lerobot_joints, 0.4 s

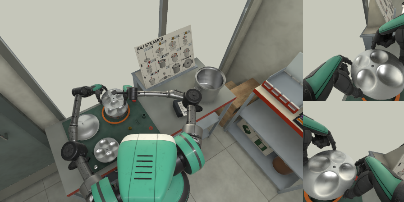R joints 101 45 -87 105 56 -78 92, 589 -122 184, 12 23 -97, 91 -40 2, 60, tips 15 -5 124, 15 98 126, 6 43 74, -10 40 66, -22 39 59. L joints 94 13 -70 47 95 -66 -10, 666 -8 184, -16 -20 -97, -72 69 -2, 61, tips 15 6 124, 15 -98 125, 7 -43 74, -10 -40 66, -21 -39 59. Torso joints 230. Base. Camera -116 91 1252, 46 -28 -84, -52 -86 0
{"right_j1.pos": 100.8, "right_j2.pos": 45.1, "right_j3.pos": -86.7, "right_j4.pos": 105.3, "right_j5.pos": 56.1, "right_j6.pos": -78.1, "right_j7.pos": 91.7, "right_grip.pos": 63, "right_thumb_x.pos": 15.5, "right_thumb_y.pos": -4.6, "right_thumb_z.pos": 124.4, "right_index_x.pos": 14.9, "right_index_y.pos": 98.0, "right_index_z.pos": 125.7, "right_middle_x.pos": 6.3, "right_middle_y.pos": 43.5, "right_middle_z.pos": 73.8, "right_ring_x.pos": -9.6, "right_ring_y.pos": 40.1, "right_ring_z.pos": 66.1, "right_little_x.pos": -21.6, "right_little_y.pos": 39.5, "right_little_z.pos": 59.2, "left_j1.pos": 93.5, "left_j2.pos": 13.0, "left_j3.pos": -70.1, "left_j4.pos": 47.1, "left_j5.pos": 94.8, "left_j6.pos": -65.5, "left_j7.pos": -9.6, "left_grip.pos": 64, "left_thumb_x.pos": 15.3, "left_thumb_y.pos": 5.5, "left_thumb_z.pos": 124.3, "left_index_x.pos": 15.3, "left_index_y.pos": -98.3, "left_index_z.pos": 125.3, "left_middle_x.pos": 6.7, "left_middle_y.pos": -43.5, "left_middle_z.pos": 74.0, "left_ring_x.pos": -9.8, "left_ring_y.pos": -40.0, "left_ring_z.pos": 65.9, "left_little_x.pos": -21.1, "left_little_y.pos": -38.9, "left_little_z.pos": 59.4, "t1.pos": 230.3, "forward.pos": 0.0, "left.pos": 0.0, "turn_left.pos": 0.0}

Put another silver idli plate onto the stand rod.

{"right_j1.pos": 100.1, "right_j2.pos": 44.2, "right_j3.pos": -87.0, "right_j4.pos": 104.5, "right_j5.pos": 55.2, "right_j6.pos": -77.7, "right_j7.pos": 92.6, "right_grip.pos": 47, "right_thumb_x.pos": 24.4, "right_thumb_y.pos": 1.2, "right_thumb_z.pos": 125.9, "right_index_x.pos": 15.9, "right_index_y.pos": 95.9, "right_index_z.pos": 126.1, "right_middle_x.pos": 6.3, "right_middle_y.pos": 43.5, "right_middle_z.pos": 73.3, "right_ring_x.pos": -9.6, "right_ring_y.pos": 39.9, "right_ring_z.pos": 65.4, "right_little_x.pos": -21.4, "right_little_y.pos": 39.6, "right_little_z.pos": 58.9, "left_j1.pos": 92.9, "left_j2.pos": 12.8, "left_j3.pos": -70.1, "left_j4.pos": 46.9, "left_j5.pos": 94.6, "left_j6.pos": -65.0, "left_j7.pos": -9.7, "left_grip.pos": 48, "left_thumb_x.pos": 23.1, "left_thumb_y.pos": -2.7, "left_thumb_z.pos": 125.4, "left_index_x.pos": 16.8, "left_index_y.pos": -92.8, "left_index_z.pos": 127.0, "left_middle_x.pos": 6.7, "left_middle_y.pos": -43.5, "left_middle_z.pos": 74.1, "left_ring_x.pos": -9.9, "left_ring_y.pos": -39.9, "left_ring_z.pos": 65.9, "left_little_x.pos": -20.8, "left_little_y.pos": -38.9, "left_little_z.pos": 59.5, "t1.pos": 230.4, "forward.pos": 0.0, "left.pos": 0.0, "turn_left.pos": 0.0}
